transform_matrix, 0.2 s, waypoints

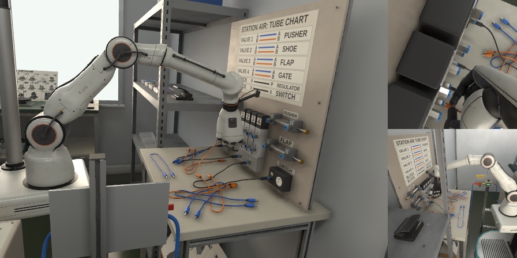R 777 -49 981, 37 70 -61, -15 -61 -78, 0, tips 23 53 155, 26 77 157, 9 64 89, -14 61 79, -31 59 72. Base. Camera 74 -988 1311, 46 85 -24, 88 -46 8
matrix: 0.918 -0.151 0.367 0.777 -0.380 -0.605 0.700 -0.049 0.116 -0.782 -0.613 0.981; gripper: 0.000; thumb: 0.023 0.053 0.155; index: 0.026 0.077 0.157; middle: 0.009 0.064 0.089; ring: -0.014 0.061 0.079; little: -0.031 0.059 0.072
base: 0.000 0.000 0.000

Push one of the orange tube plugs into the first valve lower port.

matrix: 0.918 -0.150 0.366 0.782 -0.378 -0.607 0.699 -0.049 0.118 -0.781 -0.614 0.982; thumb: 0.027 0.071 0.145; index: 0.031 0.059 0.145; ring: -0.014 0.062 0.079; little: -0.031 0.059 0.073
